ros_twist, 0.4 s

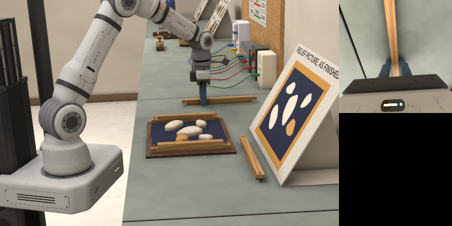R 377 473 14, 0 0 -100, 32 -95 0, 28. Camera 816 -1291 533, -29 91 -30, 95 29 -5

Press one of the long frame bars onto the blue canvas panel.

twist: {linear: {x: 0.000, y: 0.000, z: 0.002}, angular: {x: 0.00, y: 0.00, z: 0.00}}
gripper: {position: 0.012}
